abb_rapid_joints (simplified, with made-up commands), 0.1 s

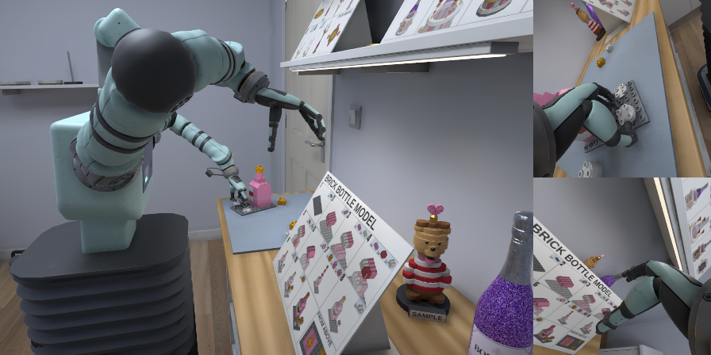R joints 122 87 -81 135 -148 124 -141, 413 -264 383, 16 -27 -95, 93 -27 23, 81, tips 13 -10 103, 18 89 104, 3 89 105. L joints 25 95 -51 116 116 -30 -36, 365 343 24, 0 0 -100, -59 81 0, 15, tips 14 -19 90, 14 -58 91, 5 -37 54. Torso joints 269. Base. Camera 228 -883 504, 19 94 -29, 98 -20 -2
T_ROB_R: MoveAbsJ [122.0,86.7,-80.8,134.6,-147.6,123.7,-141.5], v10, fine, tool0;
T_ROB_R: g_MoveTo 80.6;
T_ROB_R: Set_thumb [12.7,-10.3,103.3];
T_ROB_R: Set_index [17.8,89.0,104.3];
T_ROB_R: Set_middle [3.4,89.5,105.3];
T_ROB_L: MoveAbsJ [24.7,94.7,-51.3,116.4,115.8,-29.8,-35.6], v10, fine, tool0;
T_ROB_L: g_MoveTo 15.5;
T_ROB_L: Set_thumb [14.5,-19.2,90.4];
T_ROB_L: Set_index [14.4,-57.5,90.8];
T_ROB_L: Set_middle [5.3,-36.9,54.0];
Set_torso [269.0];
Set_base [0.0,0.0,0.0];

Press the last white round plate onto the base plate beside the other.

T_ROB_R: Set_thumb [12.6,-10.2,103.3];
T_ROB_L: MoveAbsJ [24.2,93.5,-49.4,113.7,122.9,-34.9,-43.8], v150, fine, tool0;
T_ROB_L: g_MoveTo 0.7;
T_ROB_L: Set_thumb [14.5,-21.8,89.2];
T_ROB_L: Set_index [14.6,-54.5,90.1];
T_ROB_L: Set_middle [5.3,-37.0,53.9];
